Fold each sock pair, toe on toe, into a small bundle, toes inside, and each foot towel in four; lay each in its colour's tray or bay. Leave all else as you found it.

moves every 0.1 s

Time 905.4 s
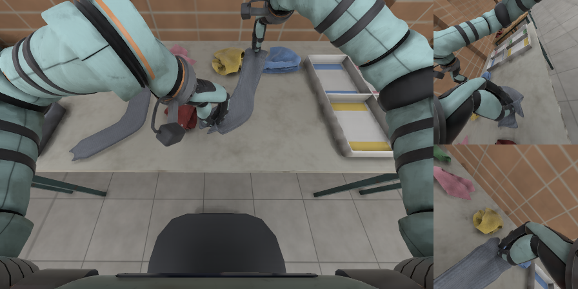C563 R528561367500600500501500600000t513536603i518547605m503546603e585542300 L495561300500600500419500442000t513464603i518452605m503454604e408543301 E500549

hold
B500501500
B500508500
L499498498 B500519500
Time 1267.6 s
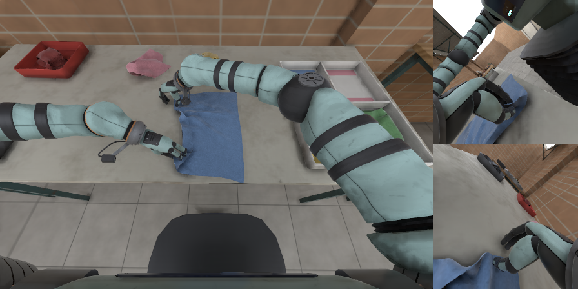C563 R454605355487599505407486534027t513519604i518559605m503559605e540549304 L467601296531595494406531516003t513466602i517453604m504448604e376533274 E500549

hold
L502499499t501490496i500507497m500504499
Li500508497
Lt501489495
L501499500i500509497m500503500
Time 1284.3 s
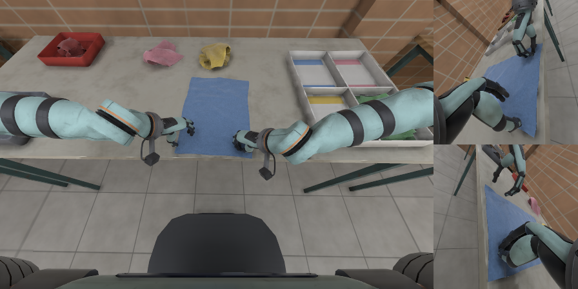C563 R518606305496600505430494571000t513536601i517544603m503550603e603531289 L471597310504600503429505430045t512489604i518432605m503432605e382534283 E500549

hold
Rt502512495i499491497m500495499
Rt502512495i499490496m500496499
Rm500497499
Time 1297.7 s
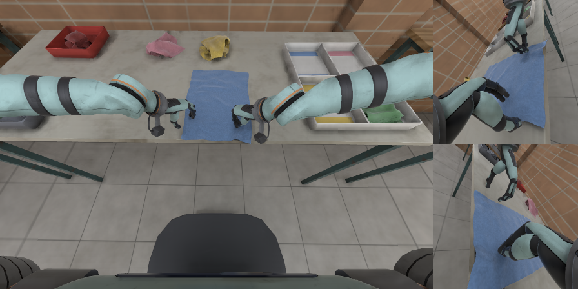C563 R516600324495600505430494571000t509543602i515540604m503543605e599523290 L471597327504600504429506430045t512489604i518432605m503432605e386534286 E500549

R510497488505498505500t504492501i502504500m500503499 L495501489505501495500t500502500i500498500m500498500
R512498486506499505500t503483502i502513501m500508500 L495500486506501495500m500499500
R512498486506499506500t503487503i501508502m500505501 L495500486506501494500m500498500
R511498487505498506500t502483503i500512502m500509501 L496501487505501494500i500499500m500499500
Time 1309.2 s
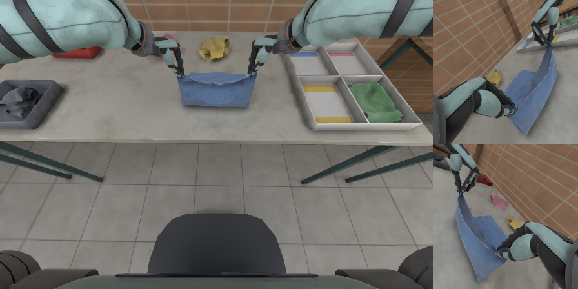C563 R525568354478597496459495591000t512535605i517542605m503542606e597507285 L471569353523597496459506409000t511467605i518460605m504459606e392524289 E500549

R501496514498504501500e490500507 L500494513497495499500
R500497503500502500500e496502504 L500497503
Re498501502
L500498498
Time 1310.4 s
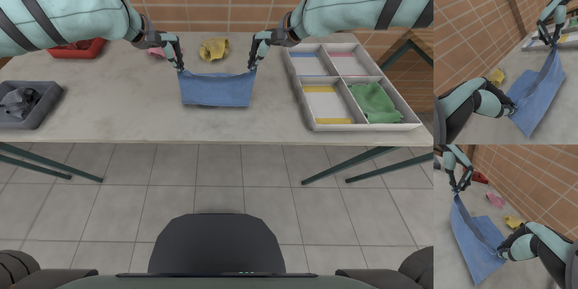C562 R525567357476597495463496593000t512535605i517542605m503541606e595506287 L471568356524597494463504407000t512467605i518460605m504459606e393523291 E500549

R499499492 L500499492 B507499500
R499498490 L499498490 B509499500
R499498488 L498498489 B510499500
R498499488 L498499488 B511498500
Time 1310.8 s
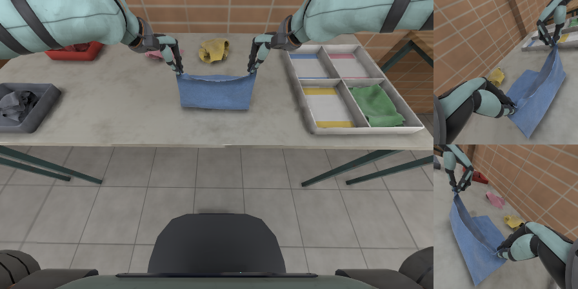C563 R524567353476597495463496593000t512535605i517542605m503541606e596505285 L470568352524597494463504407000t511467605i518460605m504459606e391523289 E500549

R498499486 L499499486 B512498500
R499498485 L499498486 B513498500
R498498485 L498498485 B514498500
R498499485 L498498484 B515498500
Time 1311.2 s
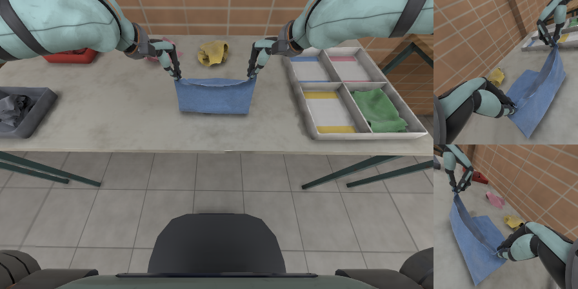C563 R523567347476597495463496593000t512535605i517542605m503541606e598503283 L469568347524597494463504407000t511467605i518460605m504459606e388522286 E500549

R498499484 L498499484 B515498500
R498499483 L498499484 B516498500
R498499482 L499499483 B516498500
R498498483 L498498483 B516498500
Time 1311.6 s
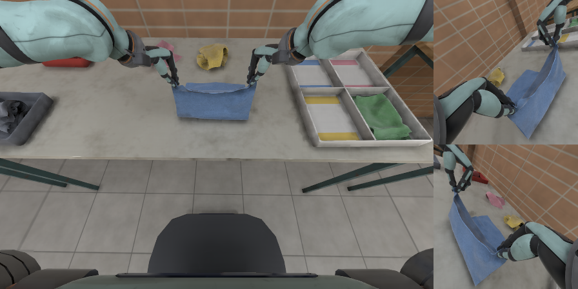C563 R523567340476597495463496593000t512535605i517542605m503541606e600502281 L468568340524597494463504407000t511467605i518460605m504459606e385521283 E500549

R498498483 L498498482e495496493 B516498500
R498499482 L498498483e496496493 B516498500
R498499483e500497497 L499499484e496497494 B515498500
R498499484 L498499484 B515498500
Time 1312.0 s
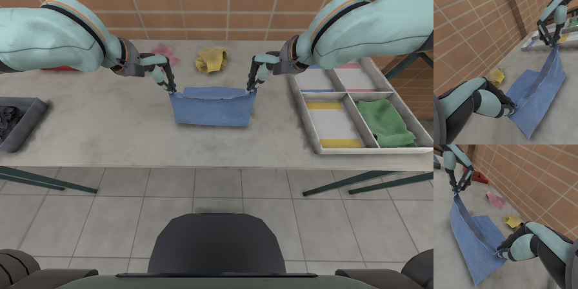C563 R521567332476597495463496593000t512535605i517542605m503541606e601500277 L467568332524597494463504407000t511467605i518460605m504459606e382519278 E500549

R498498484 L498498484 B515498500
R498499485 L498499485 B514498500
R498499487 L499499486 B513498500
R498499487 L499498487 B512498500
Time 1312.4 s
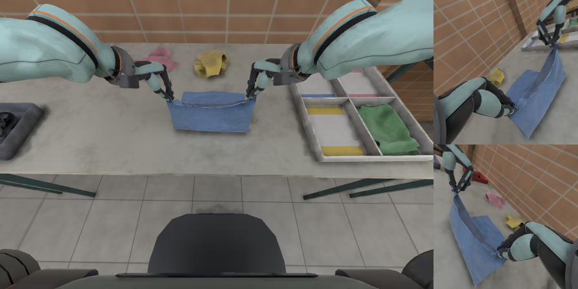C563 R520567326476597495463496593000t512535605i517542605m503541606e602499276 L466568326524597494463504407000t511467605i518460605m504459606e380518275 E500549

R499498488 L499498488 B510499500
R499498489 L499498489 B509499500
R498499490 L498498490 B509499500
R499499492 L499499493 B507499500
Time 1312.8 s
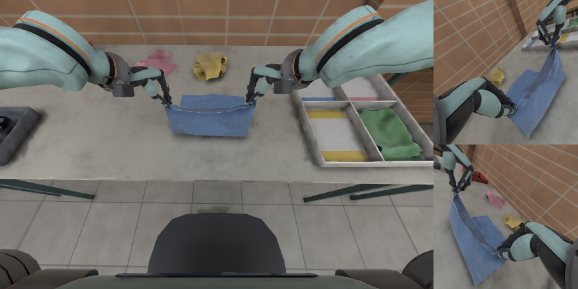C562 R520567322476597495463496593000t512535605i517542605m503541606e603499275 L466568321524597494463504407000t511467605i518460605m504459606e378518273 E500549

R500499494 L500499495 B505499500
R500498494 L500498495 B504499500
L500498495 B503500500
R500499498
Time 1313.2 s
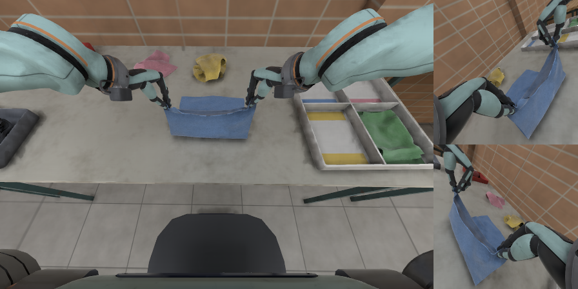C563 R520567320476597495463496593000t512535605i517542605m503541606e603499274 L465568319524597494463504407000t511467605i518460605m504459606e378518272 E500549

hold
hold
hold
hold
hold
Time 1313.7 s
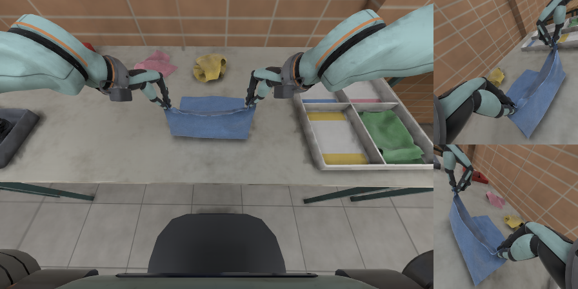C562 R520567320476597495463496593000t512535605i517542605m503541606e603499274 L465568319524597494463504407000t511467605i518460605m504459606e378518272 E500549

hold
R500501508499501500500 L500500509499499500500
R501503517498503499500 L500502518498497501500
R502505520497503499500 L500504522497497501500
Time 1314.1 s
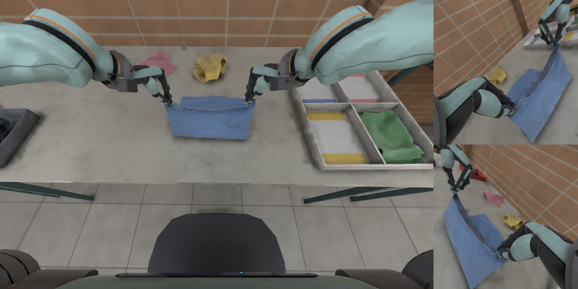C562 R520568324477597494465498594000t512535605i517542605m503541606e602499277 L466569324524597493464502407000t511467605i518460605m504459606e379518275 E500549

R502505520497503499500 L500504522497497501500
R502505520497503499500 L499503521497497501500
R502506520497503499500 L499503521498497501500
R501509519498503499500 L499508521498497501500
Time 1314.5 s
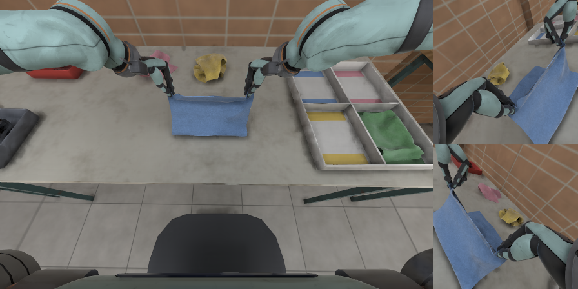C563 R521572335478597489469504595000t512535605i517542605m503542606e598501281 L465572335522597488469496405000t512467605i518460605m504459606e383520280 E500549

R501512519498503499500 L499513521498496501500
R501514520498503499500 L500514521498497501500
R502515520498504499500 L500514521498497501500
R503515519498504500500 L500515520498497501500
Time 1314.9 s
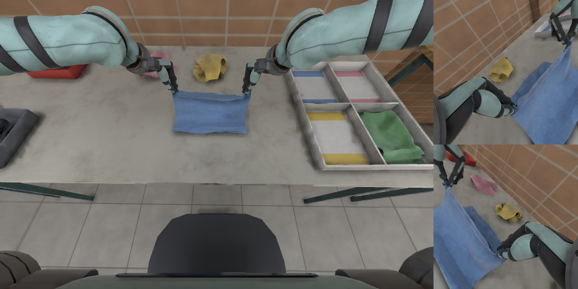C563 R521579344479597486474509596000t512535605i517542605m503542606e593505287 L465579345522596485474491404000t512466605i518460605m504459606e388524286 E500549

R503515517498503500500e487509513 L500515520498497501500
R502516514498503499500e487508512 L501515517498496501500
R500516512499503499500e488511512 L501516514499497501500
R501517511499503499500e491513511 L501516513500497501500
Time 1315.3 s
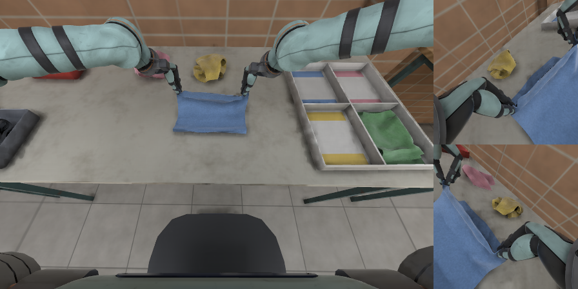C562 R522586350479596483478512597000t512535605i517542605m503541606e589509292 L466586352521596483477488403000t512466605i518460605m504459606e393528291 E500549

R503516512499503500500 L500516513499497500500
R502515512500503500500 L500515512499497500500
R500516511500503499500 L500516511499497500500
R500514507500503500500 L500514508500497500500
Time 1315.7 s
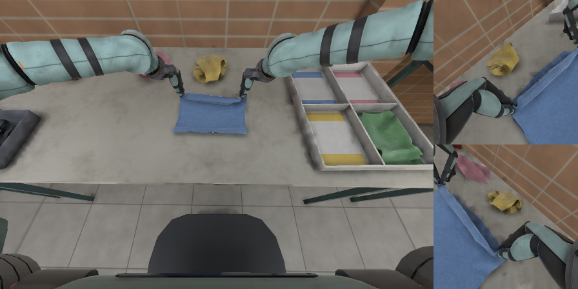C562 R522596356479596483483514598000t512535605i517542605m503541606e585515296 L466595358522596482482485403000t512466605i518460605m504459606e397533295 E500549

R500512503500502500500 L500512503
R501512500500502500500 L500512501501498501500
R502512499 L501513500
R501513500501501500500 L501513501500499500500
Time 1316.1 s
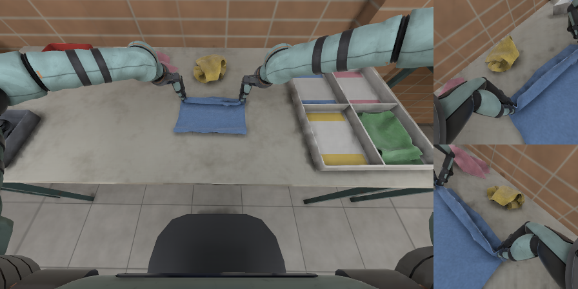C562 R523601357478596483485514598000t512535605i517542605m503541606e584518298 L466601359522596483485486402000t512466605i518460605m504459606e398537296 E500549

R500512500500502500500 L500513501500498500500
R500506500 L500508500
L500501499
hold
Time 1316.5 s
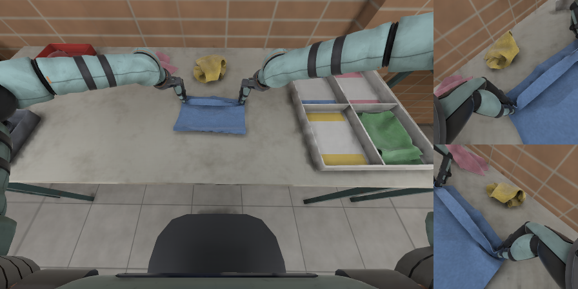C562 R523604358477596483487514598000t512535605i517542605m503541606e583520299 L466605360522596483486486402000t512466605i518460605m504459606e399539297 E500549

hold
R500487489502498500500 L500484491502502500500
R500474479503496500500 L500471482503504499500
R500467476504495500500 L500466477503505499500
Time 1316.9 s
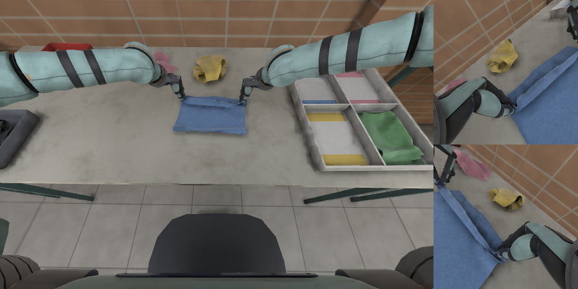C562 R523597352478596486483511598000t512535605i517542605m503541606e586516296 L466597355522596485482489402000t512466605i518460605m504459606e396535294 E500549

R499466476504495500500e511479486 L501467476503505499500e486481488
R498470475503496501500e511482486 L501471476503504499500
R498475474503496501500e511487487 L500475477503503499500
R498477475503497501500e510487487 L500476476503503500500
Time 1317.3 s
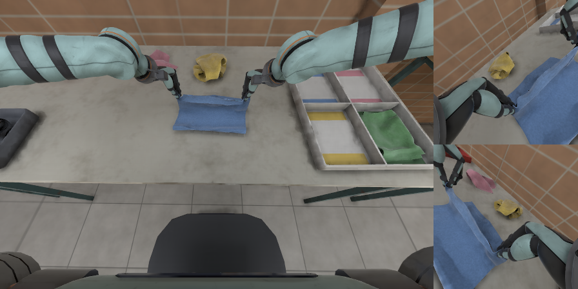C563 R522585342478597490477505597000t512535605i517541605m503541606e592507288 L466585345523597489477495403000t511466605i518461605m504459606e389527288 E500549

R498477474503497501500 L499476473503503500500
R498477474503496501500 L499475472503503499500
R499477475503497501500 L499476473503503499500
R500480477501497500500 L500480476502504499500
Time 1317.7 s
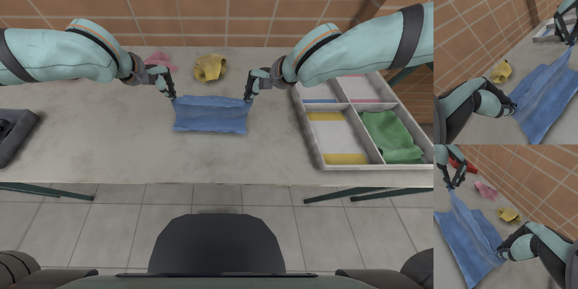C562 R521575332477597494473499596000t512535605i517541605m503541606e598502282 L465575334523597494473500404000t511466605i518461605m504459606e383522281 E500549

R499484478500496500500 L501484478500504500500
R499487480500497500500 L500485478499503500500
R500487480499497500500 L500484478499503500500
R500486479499497500500 L500486478500503500500
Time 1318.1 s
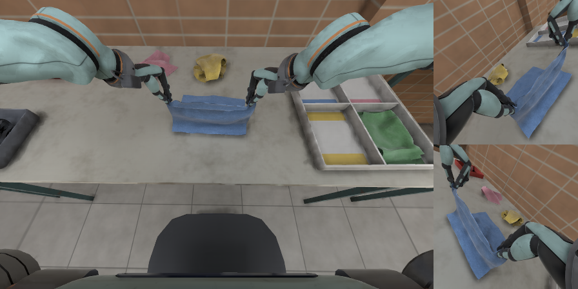C562 R521570324477597493469500595000t512535605i517541605m503541606e601499276 L465569326523597492468500405000t511466605i518461605m504459606e380518275 E500549

R500488480500497500500 L500489480500503500500
R500496489 L500496491
R501505500 L500504501
R501509505 L501508506
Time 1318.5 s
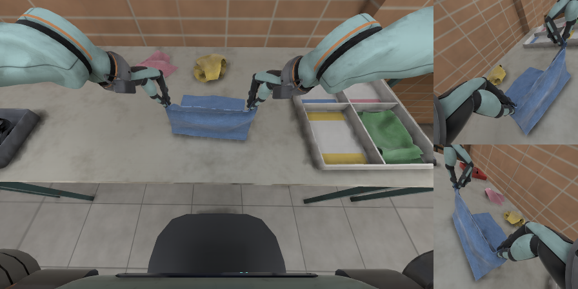C562 R521570320477597492467500594000t512535605i517541605m503541606e603499275 L465569322523597492466500406000t511466605i518461605m504459606e379518274 E500549

R501509506 L501509507
R501512510499501500500 L500511510499499500500
R501515516498502499500e489505514 L500513514498498501500
R501516519497503499500 L500515518497497501500
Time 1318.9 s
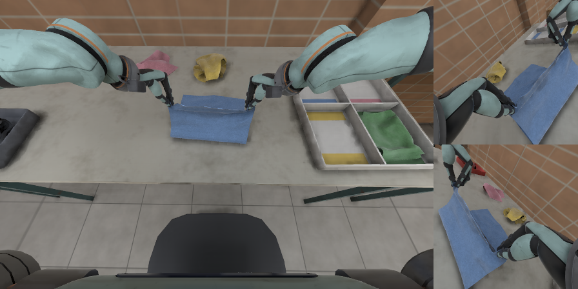C563 R521576326478597490468502595000t512535605i517541605m503541606e600501279 L465574328522597489468497405000t511466605i518461605m504459606e381520277 E500549

R501514520497503499500 L500517519497497501500
R501514519498503499500 L500518518498497501500
R501516517498503499500 L501518518498497501500e511509515
R501516516498503499500 L502516518498497501500e512508515
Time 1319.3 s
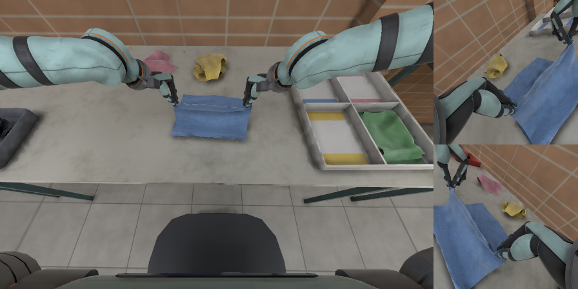C563 R521583334478597486473507596000t512535605i517541605m503541606e596504284 L465583336522597486472492404000t511466605i518461605m504459606e385524283 E500549

R501514516498503499500 L502514519498497501500e513508515
R501513517499503499500 L502515518499497501500
R502514517499503500500 L501515517499496500500
R502514516498504500500 L500515517498496500500
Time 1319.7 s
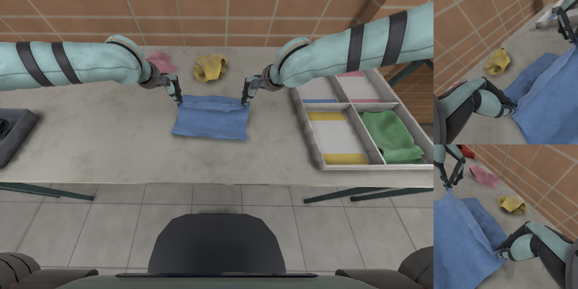C563 R522590342478596484477511597000t512535605i517541605m503541606e592508290 L466591345522596484477489403000t511466605i518461605m504459606e390528289 E500549

R501514516498503499500 L500514517499497501500
R500514517499503499500 L500512516499497501500
R500515517500503500500 L501512516
R500514516500502500500 L501512516500498500500
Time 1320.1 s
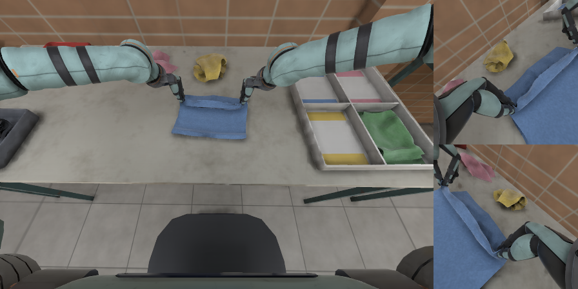C563 R522598350478596483482513597000t512535605i517541605m503541606e587513294 L466597353521596482481486403000t511466605i518461605m504459606e395533293 E500549

R501513515500502500500 L500511516500497500500
R502510512500503500500 L499508513500497500500
R502506509 L500506508500498500500
R501504508501502500500 L500504506501498500500
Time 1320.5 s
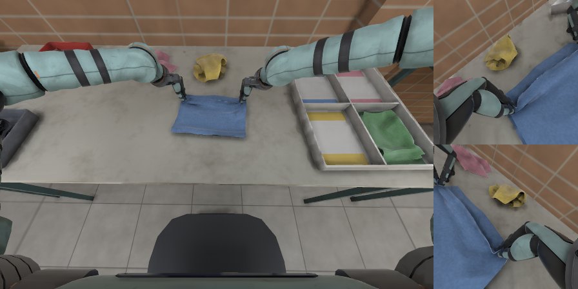C563 R523602355478596483484514598000t512535605i517541605m503541606e584518297 L466601358522596482484485402000t512466605i518461605m504459606e398536296 E500549

R501504507501502500500 L499503506501498500500
R501502503500502500500 L499502504
R500500500
hold
hold
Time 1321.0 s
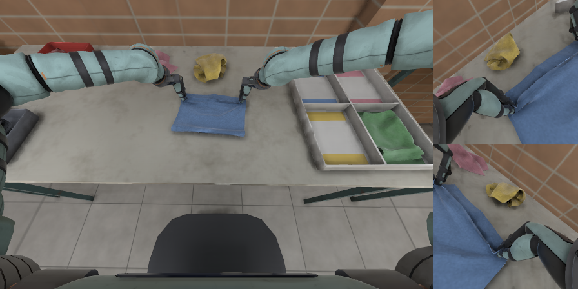C563 R523603358477596483487514598000t512535605i517542605m503541606e583520298 L466603360522596483486486402000t512466605i518461605m504459606e399537297 E500549

R501500501 L502499503
R501500503 L503500507
R501500503 L503500508
R502501503e495501502 L502499508
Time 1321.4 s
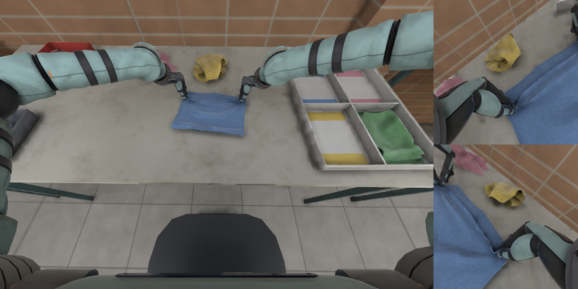C563 R523604359477596483487514598000t512535605i517542605m503541606e583520299 L467603363522596483486486402000t512466605i518461605m504459606e401538298 E500549

R502500503t502515494i499491496m500497497e496502502 L501499506t503484493i499508496m500504496
R501499503t501507497i500496498m500499498 L500499503t502492497i500502499m499501498
R501499503t500495499i501507500m500507499 L500499503t501503499i500491500m499493499
R501499503t501499500i501501500m501503500 L500498504t501499500i499496501m500498500
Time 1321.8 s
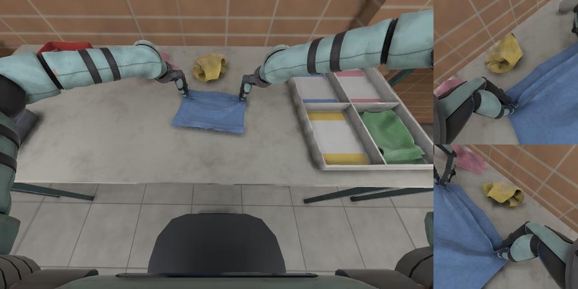C563 R524604361478596483487514598000t512535605i518544606m503543605e582520299 L467603365522596483486486402000t512466605i519458605m503456605e403539299 E500549

R502498504t501493499i500507499m501508500 L500497504t501505500i499490500m500493500
R502496505t500496500i500504499m500504500 L499496505t501503500i499494500m500497500
R502496506t500492500i500508500m500508501 L499496506t500508500i499491500m500492500
R502495506501499499500t500497500i500503500m500503500 L499495506t500502500i500499500m500499500
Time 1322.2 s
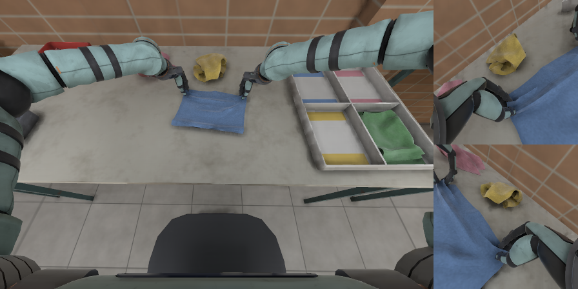C563 R524603363477596483487514598006t513530604i518549605m504549605e582522299 L467603368522596483486486402006t513470605i518450605m503451605e404539299 E500549

R501486501503494498500t500493500i500507500m500507500 L499486504503505502500t500506500i500496500m500494500
R500476496505488498500t500497500i500502500m500502500 L499476500505511503500t500502500i500499500m500498500
R501471492506486497500t500493500i500507500m500507500 L499471499506514503500t500508500i500493500m500493500
R502473491505487497500t500489500i500511500m500510500 L499473499505513503500t500512500i500489500m500489500
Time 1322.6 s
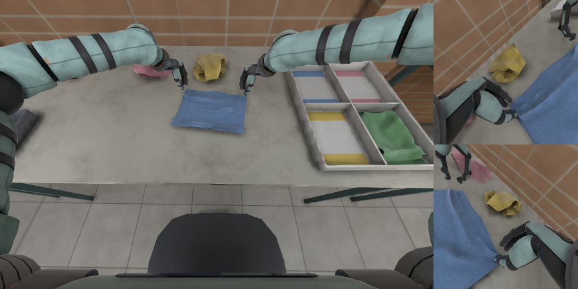C563 R525595363483598487473508596019t513523604i518555605m504556605e586519297 L466594370517598486472491404017t512475605i517446605m503446605e403537299 E500549

R501483494503492498500t500487500i500512500m500512500 L499484499503508502500t500514500i500487500m500487500
Rt500491500
hold
hold
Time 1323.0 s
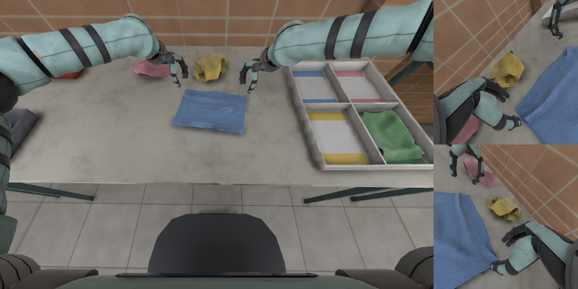C563 R525591362486598488466506594042t512512604i518567605m504567605e587518296 L466591370514598488466493406043t512488605i517433605m503433605e403536298 E500549

hold
L500497498
R500498497 L500498497 B501500500
R500499495 L500499495 B504500500
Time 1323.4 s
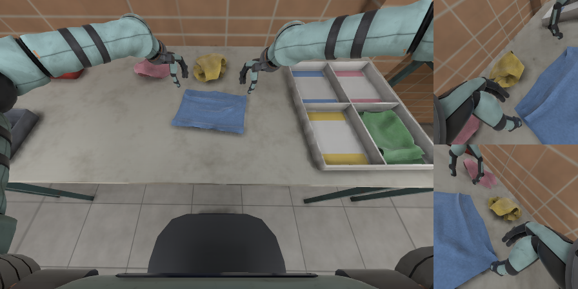C563 R525591362486598488466506594043t512511604i518567605m504567605e587517296 L466590370514598488466493406044t512489605i517433605m503433605e402535298 E500549

R500499493 L500499493e499497499 B506500500
R500500491 L500499492 B508500500
R500499488 L500498489 B511500500
R500498487 L500498487 B512500500
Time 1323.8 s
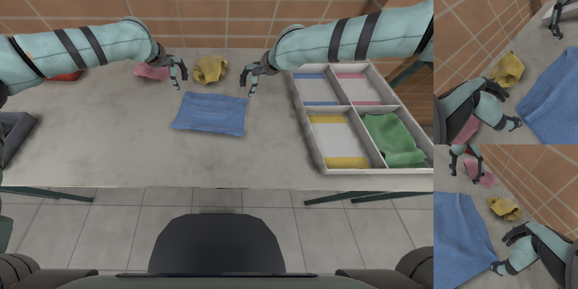C562 R525591358486598488466506594043t512511604i518567605m504567605e589516295 L466590366514598488466493406044t512489605i517433605m503433605e400534297 E500549

R500499487 L501499486 B513500500
R500498485e502494497 L500498485 B514500500
R500498484e502494498 L500498485 B515500501
R500499484e501496497 L500499485 B515500501
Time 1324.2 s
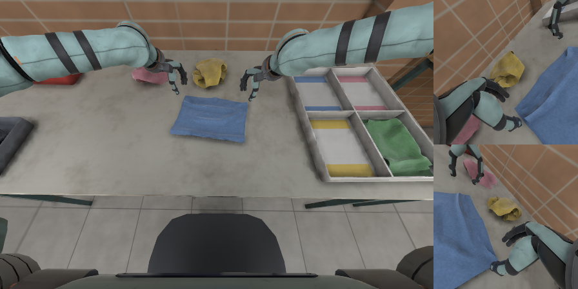C563 R525591352486598489466506594043t512511604i518567605m504567605e591513292 L465590360514598488466493406044t512489605i517433605m503433605e397532295 E500549

R500499485e503497497 L500499485 B515500500
R500498486 L500498485 B514500500
R500498487 L501498486 B512500500
R500499488 L501499488 B511500500
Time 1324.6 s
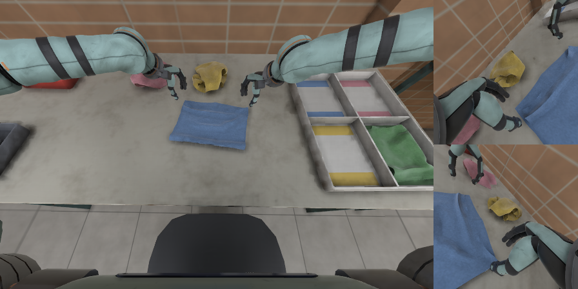C563 R525591347486598488466506594043t512511604i518567605m504568605e593511290 L466591354514598488466493406044t512489605i517433605m503433605e394531292 E500549

R500499489 L500498490 B509500500
R500499492 L500498493 B507500500
R500498494 L500498494 B505500500
hold
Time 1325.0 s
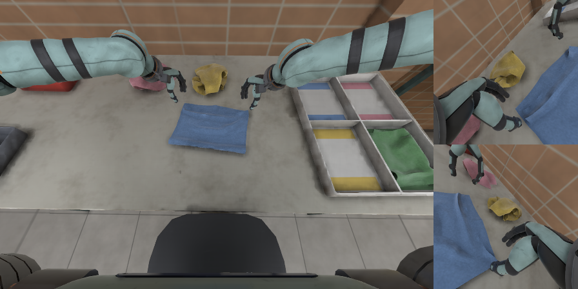C563 R525591344486598488466506594043t512511604i518567605m504568605e594511290 L465591352514598488466493406044t512489605i517433605m503433605e392531291 E500549

hold
hold
R495498491502494500500t500499500i500501500m500501500 L505498499502508500500i500499500m500499500
R489498485503487499500 L511498499503516500500t500501500
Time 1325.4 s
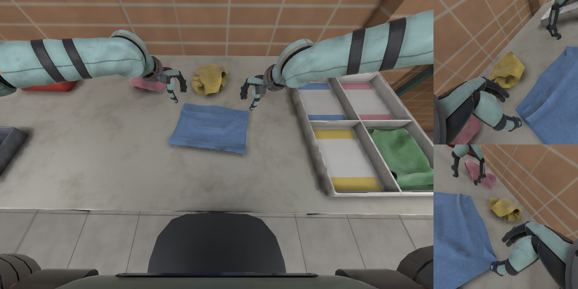C562 R524591342487598489463505593043t512511604i518567605m504568605e594511290 L466591351513598488461494408044t512489605i517433605m503432605e393531292 E500549

R488498483503485499500 L512498498503518500500m500499500
R488498482503486500500t500498500i500501500m500501500 L511499497503518501500i500498500m500499500
R488498483503486500500 L511499498504518500500
R488498483503485499500i500502500m500501500 L511499498504518500500t500501500m500499500
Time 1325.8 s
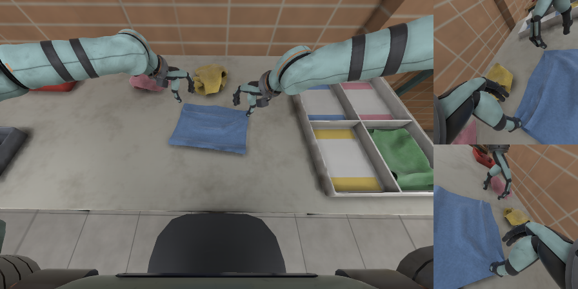C562 R519591335490599491443502582046t512510604i518568605m504569605e594511289 L471591351510599490437498422046t512490605i518431605m503431605e394534293 E500549

R487498482503485499500m500501500 L512499498504518500500m500499500
R487498482503485499500t500499500m500501500 L512499497503518500500t500502500i500499500m500498500
R488498482503485500500m500501500 L512498497503518500500m500499500
R488497481503486500500t500499500i500501500m500502500 L512498497504518501500i500499500m500499500
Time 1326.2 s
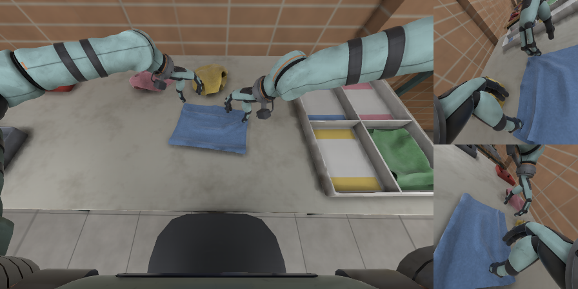C563 R513590328493600494425499567048t512509604i518570605m504570605e594511290 L476591350507599493418502443049t512491605i518430605m503430605e397539295 E500549

R488497481503486499500t500499500m500501500e494498503 L512498497504518501500m500499500
R488498481503485499500t500498500i500501500m500501500e492495503 L512498497504519500500t500501500i500499500
R488498481503485500500m500501500 L511499497503518500500m500499500
R487498481503486500500i500501500 L512499498503518500500t500502500i500498500m500499500
